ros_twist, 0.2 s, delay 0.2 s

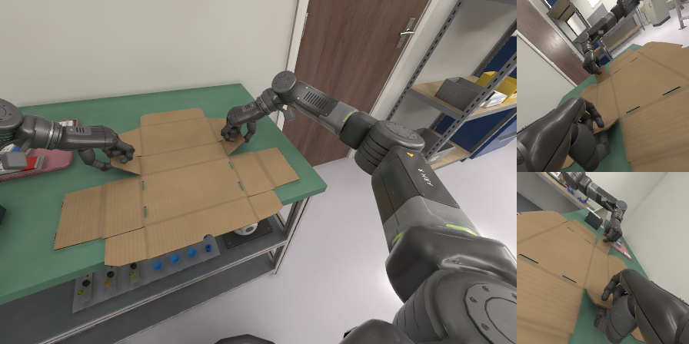R 617 -283 23, 7 24 -97, 29 92 25, 1, tips 18 35 105, 19 56 106, 6 45 62, -10 43 56, -22 42 51. L 649 23 29, 1 -25 -97, -4 97 -25, 0, tips 17 -37 104, 19 -58 107, 6 -45 62, -10 -43 56, -22 -42 51. Base. Head -32 38. Camera 152 -47 442, 56 -41 -72, -52 -85 9

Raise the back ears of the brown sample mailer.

right_twist: {linear: {x: 0.011, y: 0.067, z: 0.034}, angular: {x: -0.17, y: 0.05, z: 0.00}}
right_gripper: {position: 0.000}
right_thumb: {thumb_x: -0.001, thumb_y: -0.011, thumb_z: 0.006}
right_index: {index_x: 0.001, index_y: 0.009, index_z: 0.001}
right_middle: {middle_x: 0.000, middle_y: 0.000, middle_z: 0.000}
right_ring: {ring_x: 0.000, ring_y: 0.000, ring_z: 0.000}
right_little: {little_x: 0.000, little_y: 0.000, little_z: 0.000}
left_twist: {linear: {x: -0.010, y: -0.070, z: 0.028}, angular: {x: 0.16, y: 0.02, z: 0.00}}
left_gripper: {position: 0.000}
left_thumb: {thumb_x: -0.002, thumb_y: 0.014, thumb_z: 0.007}
left_index: {index_x: 0.001, index_y: -0.012, index_z: 0.002}
left_middle: {middle_x: 0.000, middle_y: 0.000, middle_z: 0.000}
left_ring: {ring_x: 0.000, ring_y: 0.000, ring_z: 0.000}
left_little: {little_x: 0.000, little_y: 0.000, little_z: 0.000}
cmd_vel: {linear: {x: 0.000, y: 0.000}, angular: {z: 0.00}}
head: {pan: 0.00, tilt: 0.00}
